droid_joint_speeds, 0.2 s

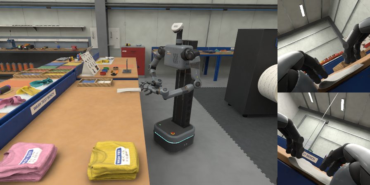R joints 2 41 -68 103 -80 -72 123, 443 -90 -2, 80 2 -60, 59 -15 79, 52, tips 17 13 123, 27 81 125, 6 81 124, -16 81 121. L joints -8 15 -26 89 -56 32 70, 491 -3 -4, 43 -67 -60, -46 41 -79, 51, tips 17 -13 124, 27 -80 125, 6 -81 124, -16 -81 121. Torso joints 650. Base. Camera 1475 1348 606, -52 -78 -35, -83 56 1

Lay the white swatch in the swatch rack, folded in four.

[0.00, -0.01, 0.00, -0.01, -0.01, 0.00, 0.00, 0.46, 0.000, 0.000, 0.000, 0.000, 0.000, 0.000, 0.000, 0.000, 0.000, 0.000, 0.000, 0.000, -0.01, -0.03, 0.01, -0.01, 0.02, 0.00, -0.04, 0.47, 0.000, 0.000, 0.000, 0.000, 0.000, 0.000, 0.000, 0.000, 0.000, 0.000, 0.000, 0.000, -0.001, 0.000, 0.000, 0.00]
